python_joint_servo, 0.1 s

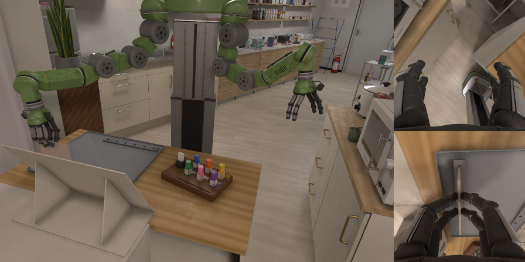R joints 42 49 21 22 149 118 -66, 546 -556 124, 5 17 -98, -97 25 0, 1, tips 18 -8 147, 18 9 147, -18 9 148, -18 -9 147. L joints 45 -14 81 63 72 -161 143, 391 508 254, 15 15 -98, 46 -89 -6, 126, tips 18 74 147, 18 -74 147, -18 -74 147, -18 74 147. Torso joints 805. Base. Camera 1490 83 672, -90 -3 -43, -5 100 4
right.servo_j([0.725, 0.855, 0.371, 0.379, 2.603, 2.068, -1.157])
right.gripper.move(0.001)
right.move_thumb(0.018, -0.008, 0.147)
right.move_index(0.018, 0.009, 0.147)
right.move_middle(-0.018, 0.009, 0.148)
right.move_ring(-0.018, -0.009, 0.147)
left.servo_j([0.793, -0.249, 1.409, 1.098, 1.253, -2.810, 2.499])
left.gripper.move(0.126)
left.move_thumb(0.018, 0.074, 0.147)
left.move_index(0.018, -0.074, 0.147)
left.move_middle(-0.018, -0.074, 0.147)
left.move_ring(-0.018, 0.074, 0.147)
torso.move(0.805)
base.move(0.000, 0.000, 0.000)

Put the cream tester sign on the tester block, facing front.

right.servo_j([0.725, 0.855, 0.370, 0.379, 2.604, 2.067, -1.156])
right.gripper.move(0.000)
right.move_thumb(0.018, 0.000, 0.143)
right.move_index(0.018, -0.002, 0.142)
right.move_middle(-0.018, -0.001, 0.143)
right.move_ring(-0.018, 0.001, 0.143)
